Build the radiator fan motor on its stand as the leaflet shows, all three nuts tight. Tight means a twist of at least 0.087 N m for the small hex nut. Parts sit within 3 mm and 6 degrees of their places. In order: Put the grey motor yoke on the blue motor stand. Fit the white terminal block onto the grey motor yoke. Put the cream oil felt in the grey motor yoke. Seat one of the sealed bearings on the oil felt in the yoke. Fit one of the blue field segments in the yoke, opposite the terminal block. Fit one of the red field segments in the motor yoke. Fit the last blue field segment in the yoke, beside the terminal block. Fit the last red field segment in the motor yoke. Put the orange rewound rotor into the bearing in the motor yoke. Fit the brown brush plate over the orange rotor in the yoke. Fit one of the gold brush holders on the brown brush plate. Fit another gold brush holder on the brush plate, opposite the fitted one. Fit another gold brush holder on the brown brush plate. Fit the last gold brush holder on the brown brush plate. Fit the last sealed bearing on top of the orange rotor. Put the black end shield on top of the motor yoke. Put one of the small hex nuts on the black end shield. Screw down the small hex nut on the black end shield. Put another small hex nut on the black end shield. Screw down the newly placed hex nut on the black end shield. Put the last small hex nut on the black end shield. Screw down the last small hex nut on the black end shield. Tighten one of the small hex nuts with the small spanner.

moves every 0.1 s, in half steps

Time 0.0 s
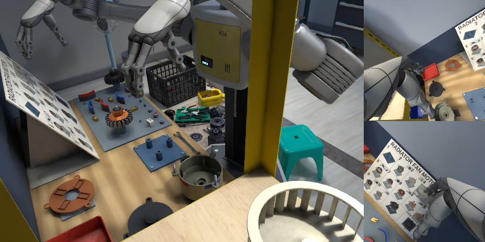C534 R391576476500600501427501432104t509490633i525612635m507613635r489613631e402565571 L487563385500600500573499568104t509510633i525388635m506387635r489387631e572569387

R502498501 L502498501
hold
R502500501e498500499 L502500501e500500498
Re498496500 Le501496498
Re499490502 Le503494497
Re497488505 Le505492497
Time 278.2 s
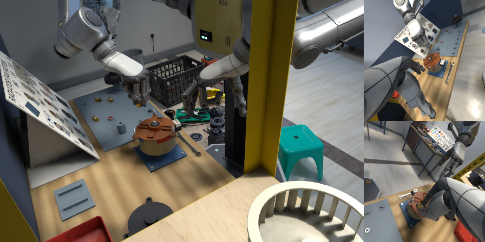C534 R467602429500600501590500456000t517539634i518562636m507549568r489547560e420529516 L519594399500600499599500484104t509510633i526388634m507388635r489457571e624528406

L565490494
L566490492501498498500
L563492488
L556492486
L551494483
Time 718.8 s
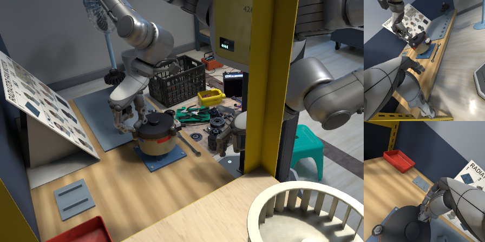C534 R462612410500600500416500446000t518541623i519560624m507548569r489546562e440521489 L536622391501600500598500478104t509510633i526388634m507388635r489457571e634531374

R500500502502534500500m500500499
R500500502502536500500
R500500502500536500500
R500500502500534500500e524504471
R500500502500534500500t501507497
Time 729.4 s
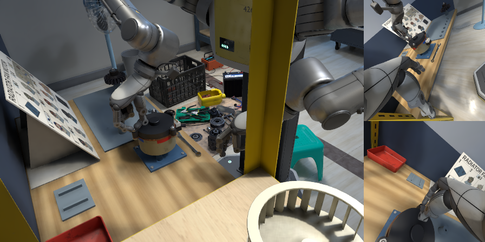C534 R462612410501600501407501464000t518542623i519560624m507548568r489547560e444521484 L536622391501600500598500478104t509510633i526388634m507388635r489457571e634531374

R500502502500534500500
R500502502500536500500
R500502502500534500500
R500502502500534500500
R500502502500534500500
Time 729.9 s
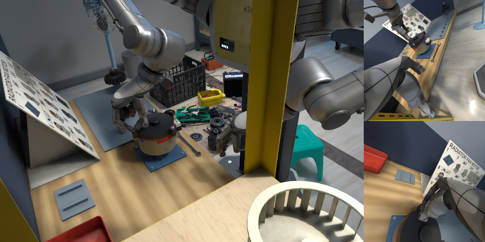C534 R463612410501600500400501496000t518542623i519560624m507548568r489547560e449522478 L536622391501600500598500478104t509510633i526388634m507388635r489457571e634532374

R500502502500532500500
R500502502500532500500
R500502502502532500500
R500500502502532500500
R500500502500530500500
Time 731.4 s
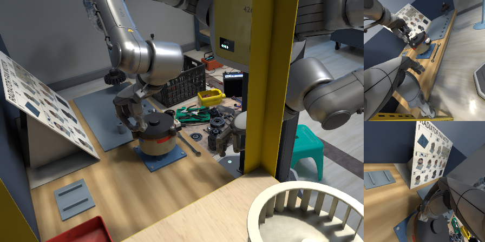C534 R463612410500600501415500553000t518542623i519560624m507548568r489547560e454529469 L536622391501600500598500478104t509510633i526388634m507388635r489457571e634531374

Rt500499500
Rt500499500i500502500
Rt500498500i500502500
Rt499495500i499505500m500500501r500500501
Rt499493500i499507500m500499506r500498505
Ri499505500r500497507
Rt500497499m500500506r500497507
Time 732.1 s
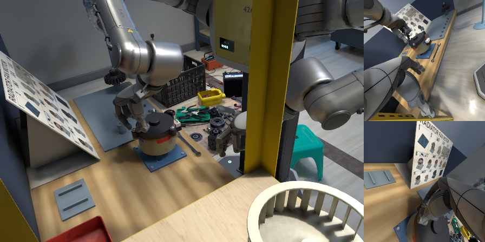C534 R463612410501600501415500553007t517535623i518567624m507547573r489545565e454529469 L536622391501600500598500478104t509510633i526388634m507388635r489457571e634532374

Rm500500506r500499506
Rm500500506
R499498502498494500500m500499504
R499498502498484500500i500500499r500500501
R499498504500476500500
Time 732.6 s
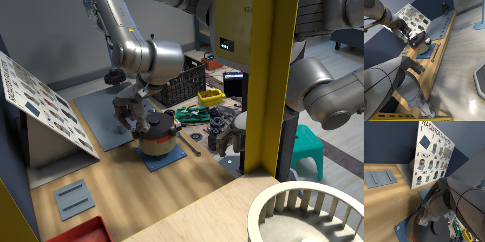C534 R463612410500600500412500548007t517534622i518568624m507547580r489543571e454529470 L536622391501600500598500478104t509510633i526388634m507388635r489457571e634532374

R501498504500472500500
R501498504500470500500
R501498504500470500500m499500501
R499498504500470500500
R499498504500468500500
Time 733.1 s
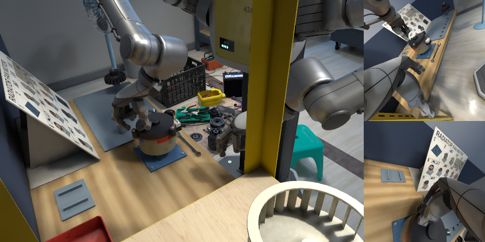C534 R463612410500600501402500522007t517534622i518568623m506547580r489543571e452525473 L536622391500600500598500478104t509510633i526388634m507388635r489457571e634532374

R499498504500468498500
R499498502500468498500
R500498502498468500500
R501498504498468500500
R501496504500466500500
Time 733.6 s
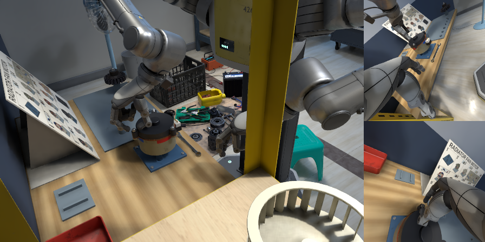C534 R463612410500600501400501491007t517534622i518568623m506547580r489543571e448523478 L536622391500600500598500478104t509510633i526388634m507388635r489457571e634532374

R499496504500466500500
R499496504500466500500
R499498502498466500500
R500498502498464499500e484494525
R501498504500464498500
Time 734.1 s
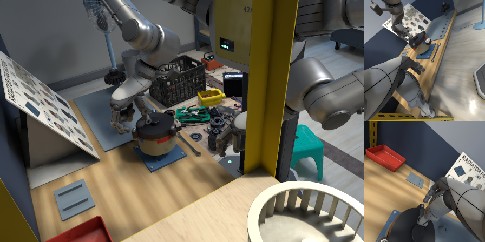C534 R463612410500600501409500458007t517534622i518568623m506547580r489543571e443520485 L535622391500600500598500478104t509510633i526388634m507388635r489457571e634532374

R501498504500466500500
R499498502500466500500
R499498502500466498500
R499500502498466499500
R499500502498466500500
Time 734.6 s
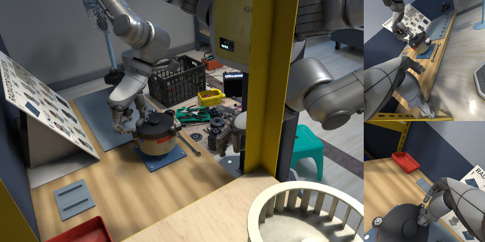C534 R463612409500600501428501431007t517534622i518568623m506547580r489543571e438521492 L536622391500600500598500478104t509510633i526388634m507388635r489457571e634532374

R500498502500466500500
R500498502500466498500
R500498502500466498500
R499498502498468499500
R499500502498468499500
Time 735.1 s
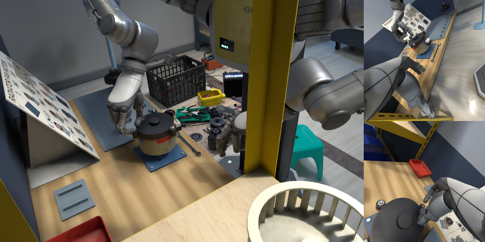C534 R463612409499600501454501411007t517534622i518568623m506547580r489543571e433523499 L536622391500600500598500478104t509510633i526388634m507388635r489457571e634532374

R499500502500468500500
R499500502500470500500
R499498504500470498500
R501498504500472498500e487512516
R499498504500472498500
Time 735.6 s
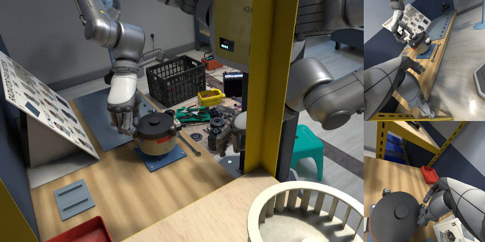C534 R463612409499600501481501402007t517534622i518568623m506547580r489543571e429526505 L535622391500600500598500478104t509510633i526388634m507388635r489457571e634531374

R500500502500472498500
R500500502498480499500
R499500502498492500500
R501498504500498500500
hold
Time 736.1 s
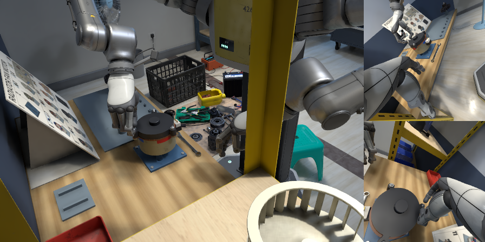C534 R463612409499600501496501400007t517534622i518568623m506547580r489543571e427529507 L535622391501600500598500478104t509510633i526388634m507388635r489457571e634531374

hold
R499498502t500503500i500497500
Rt500504500i500496500
Rt501504500i501496500
Rt501504500i501495500
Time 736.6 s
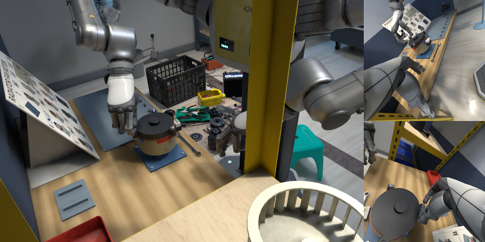C534 R463612409499600501496501400002t518538622i519565624m506546580r489543571e427529507 L535622391501600500598500478104t509510633i526388634m507388635r489457571e634531374

Rt501504500i501495500m500501500
Rt501504500i500495500
Rt501504500i500495500
Rt500501500i500498499
Rt500504499i500496498m500500498r500500499
Rt500505498i501494496m500500496r500500497
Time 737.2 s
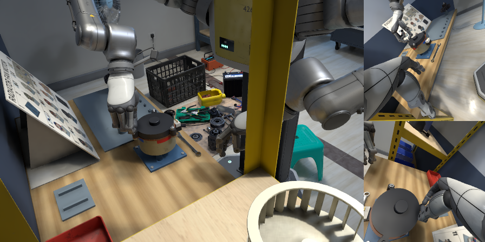C534 R463612409499600501496501400000t518541622i519561624m506547580r489543571e427529507 L536622391501600500598500478104t509510633i526388634m507388635r489457571e634531374

Rt500505498
Ri501495498m500500497r500500497
Rt500503499i501496498m500500497r500500497
Rt500503499m500500497
Rt500503499r500501498
Rt500503499
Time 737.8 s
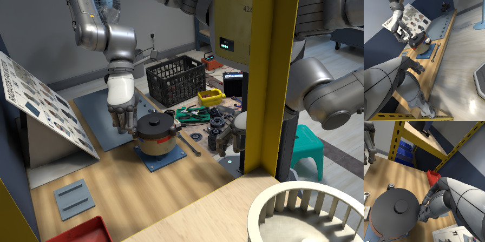C534 R463612409499600501496501400000t518541622i519561624m506547573r489544565e427529507 L535622391501600500598500478104t509510633i526388634m507388635r489457571e634531374

hold
R501498504500506500500
R501500504500518500500
R501500504500526500500
R501498504500528500500
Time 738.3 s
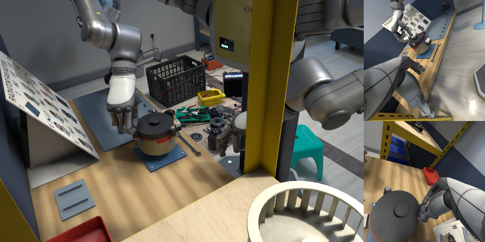C534 R463612409500600501482501402000t518541622i519561624m506547573r489544565e428527505 L536622391501600500598500478104t509510633i526388634m507388635r489457571e634531374

R501498504500528500500
R501498504500530500500
R501498504500530502500t500504499i500495498m500500499
R501498504500530502500t500503499i500496498e520484472
R501500504500532500500
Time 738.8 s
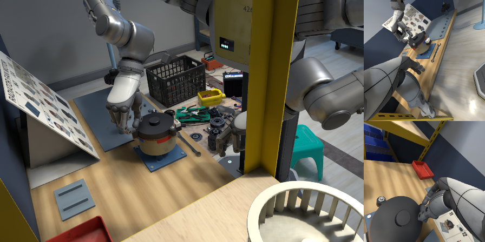C534 R463612409500600501455501411000t518541622i519561624m506547572r489544565e432522500 L536622391501600500598500478104t509510633i526388634m507388635r489457571e634531374

R501500504500534500500
R501500504500534502500m500500501
R503500503500532502500
R503498503500534500500t500504499i501495498m501500500r500501499
R503498503500534500500t500505499i501494498m500500498
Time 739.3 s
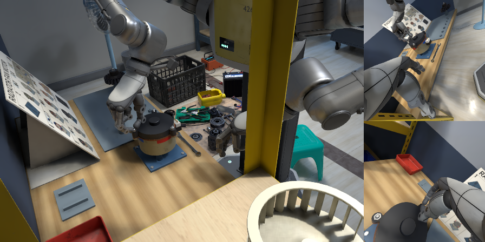C534 R462612410500600501428501430000t518541622i519561624m507547573r489545564e437520494 L535622391501600500598500478104t509510633i526388634m507388635r489457571e633531374

R503498503500534502500t500505498i501494497m500501497r500501498
R503498503500534500500t500506498i501493497r500501497
R502500501500536500500t500506498m500501498
R500500502500536500500t500506498m500500498
R500500502500534500500t500506498m500500498r500500499
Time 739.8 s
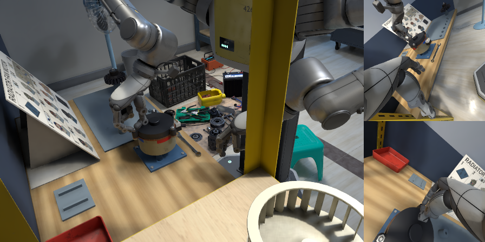C534 R462612410500600500409500458000t518541623i519560624m507548569r489546561e442520486 L536622391501600500598500478104t509510633i526388634m507388635r489457571e633531374

R500500502502534500500t500506498
R500500502502534500500t500506498
R500500502500534500500t500507498i501493497
R502500501500534500500
R500500502500534500500
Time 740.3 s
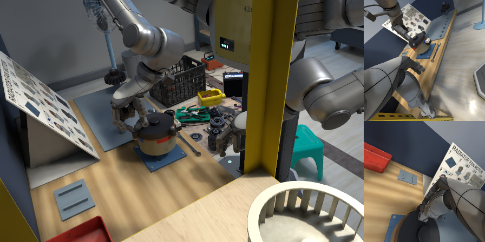C534 R462612410501600501401501489000t518542623i519559624m507548568r489546561e447522479 L536622391501600500598500478104t509510633i526388634m507388635r489457571e633531374

R501502504500534500500t501507497e522508474
R501502504500534500500t501507497i501493497
R502502501500534500500t501507497
R500502502500532500500t501507497
R500502502500530500500t501507497
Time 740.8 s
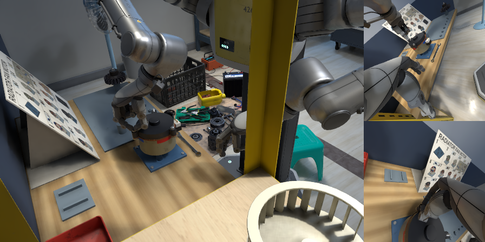C534 R462612410500600500402500521000t518542623i519559624m507548568r489546561e452524474 L536622391501600500598500478104t509510633i526388634m507388635r489457571e634532374

R502502501500530500500
R502502501500530500500
R502502501500530498500
R500502502500528498500
R500502502500526500500
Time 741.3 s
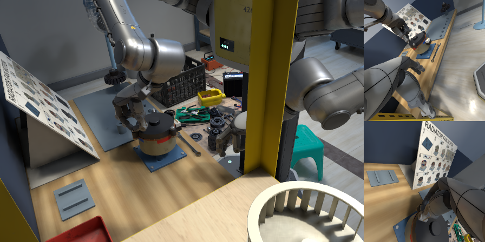C534 R463612410500600500412501547000t518542623i519559624m507548568r489546561e454527470 L536622391501600500598500478104t509510633i526388634m507388635r489457571e634532374

R500502502500520500500
hold
R500502502500502498500
hold
hold
R500498502500500500500
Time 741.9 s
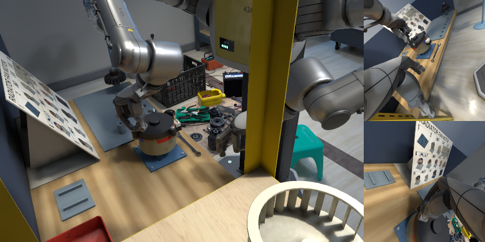C534 R463612410501600500416501554000t518542623i519559624m507548568r489546561e455529469 L536622391501600500598500478104t509510633i526388634m507388635r489457571e634532374

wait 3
Rt501504498i501496498
Rt500501500i500499500
Rt500499500i500501500
hold
Rt500498500i500502500
Rt500498500
Rt499496500i499504500
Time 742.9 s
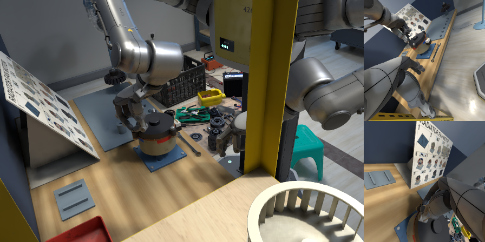C534 R463612410501600500416501554000t518540623i519561624m507548568r489546561e455529469 L536622391501600500598500478104t509510633i526388634m507388635r489457571e634532374

Rt499493500i499507500m500499505r500498504
Rt499495500m500500506r500498507
Rm500500506r500497507
Ri500501499m500500506r500499506
Rm500500502r500500504
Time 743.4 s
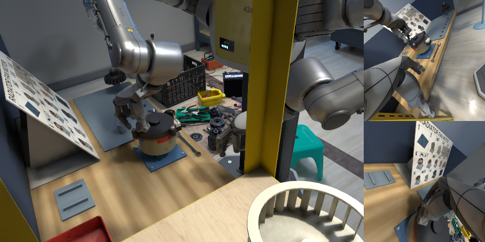C534 R463612410501600500416501554007t517535623i518568624m507547576r489543569e455529469 L536622391501600500598500478104t509510633i526388634m507388635r489457571e634532374

R499500504500496500500m500500502
R499500504500484500500m500500502
R500500502500476500500
R500498502500472500500m500500502
R499498504500472500500m500500502
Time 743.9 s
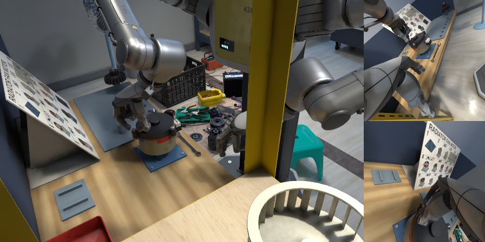C534 R462612410500600500407500537007t517534623i518568624m507547579r489544571e454527471 L536622391500600500598500478104t509510633i526388634m507388635r489457571e634532374

R499498504500470500500
R501498504500470500500
R501498504500470500500
R501498504498468499500
R500496502498468499500
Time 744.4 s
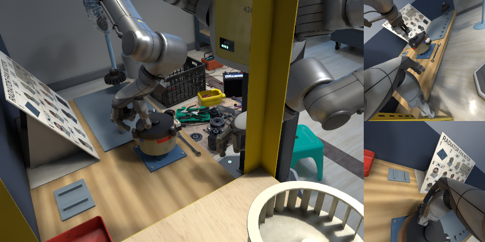C534 R463612410501600500400501508007t517534623i518568624m507547580r489544571e451524475 L536622391500600500598500478104t509510633i526388634m507388635r489457571e634532374

R499496502500468500500
R499498504500466500500
R499498504500466500500
R499498502500466500500
R499496502498466500500
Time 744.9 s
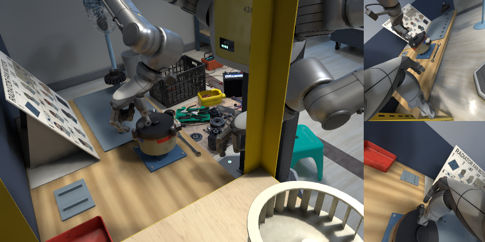C534 R462612410500600501403501475007t517534623i518568624m507547580r489544571e447521481 L536622391500600500598500478104t509510633i526388634m507388635r489457571e634532374

R501498504498466500500
R500498502500466500500
R499498502500464498500
R499498502500464498500
R499498504500466500500
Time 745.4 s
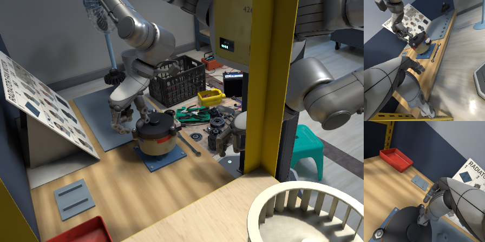C534 R462612409500600502417501444007t517534623i518568624m507547580r489544571e441521488 L535622391500600500598500478104t509510633i526388634m507388635r489457571e634532374

R501498504498466500500
R501498504498466499500
R501500504500466498500
R499500502500466500500e484504525
R499498502500466500500e484504525
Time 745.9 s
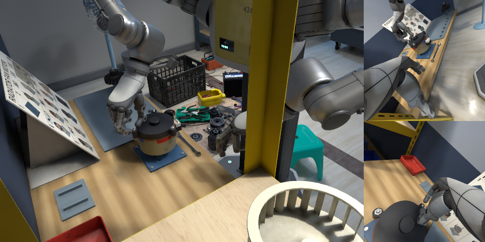C534 R463612409499600501439501420007t517534623i518568624m507547580r489544571e436521495 L535622391501600500598500478104t509510633i526388634m507388635r489457571e634532374

R500498502500466498500e482508525
R499498502498468499500
R499500502498468499500
R499500502500468498500
R500498502500470500500
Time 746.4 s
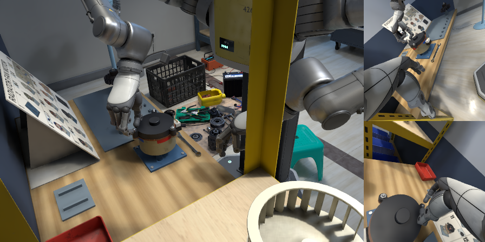C534 R463612409499600501467501406007t517534623i518568624m507547580r489544571e432523502 L535622391501600500598500478104t509510633i526388634m507388635r489457571e634532374

R501498504500472500500
R501500504500472498500
R499498502498472499500
R499498502498472499500
R500500502500476498500
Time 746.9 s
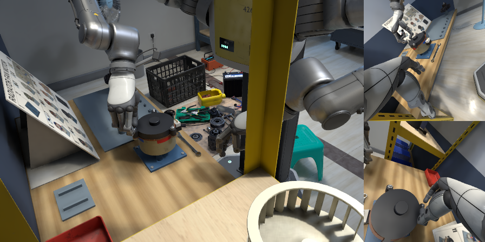C534 R463612409499600500493500400007t517534623i518568624m507547580r489544571e428528506 L535622391500600500598500478104t509510633i526388634m507388635r489457571e634532374

hold
hold
hold
Rt500504499i500498500
R500496502500500500500t501506499i500495500
Rt501506500
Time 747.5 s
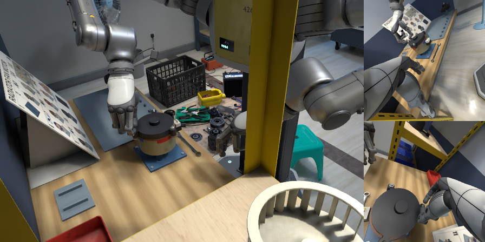C534 R463612409500600501496501400002t518538622i518565624m507547580r489544571e427529507 L536622391501600500598500478104t509510633i526388634m507388635r489457571e634532374

Rt501504500i501495500
Rt501504500i501495500
Rt500499500i501495500
Rt500499500i500498500
Rt500503499i500498498
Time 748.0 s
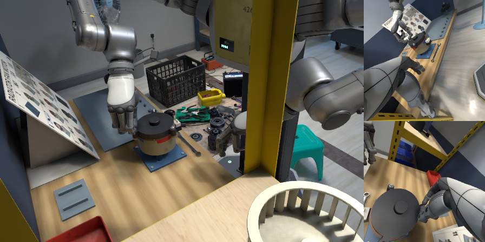C534 R463612409500600501496501400000t518540622i519560624m507547580r489544571e427529507 L536622391501600500598500478104t509510633i526388634m507388635r489457571e634532374

R501500504500502500500t501506498i501496497m500500497r500500497
R501500504500512500500
R500500502500522500500m500500496r500500497
R500500502500526500500t500506498i500495497m500500497r500500497
R500500502500528500500i500495498m500500497r500500497
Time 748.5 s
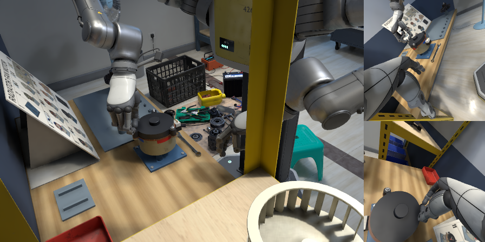C534 R463612409500600501480501402000t518541622i519560623m507547575r489544567e429526505 L536622391500600500598500478104t509510633i526388634m507388635r489457571e634532374

R500500502500530502500m500500497r500500497e519480477
R500500502500530502500m500500497r500501497e518482475
R500498502500530500500e516488475
R501498504500532500500t500506498m500500497r500501497
R501500504500534502500
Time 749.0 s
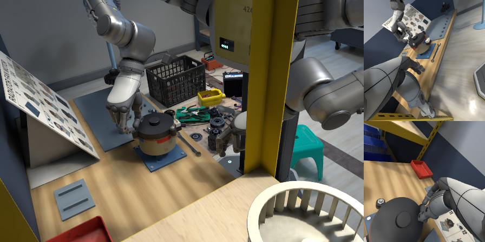C534 R463612409500600501452501412000t518541622i519560624m507547571r489545562e433522499 L535622391501600500598499478104t509510633i526388634m507388635r489457571e634531374

R500500502500534502500t500505498i501496498m500500497r500501498
R500498502500532500500t500506498i501495498m500501498
R500500502500532500500t500506498r499501499
R500500502500534500500t500506498m500501499
R501500504500536502500
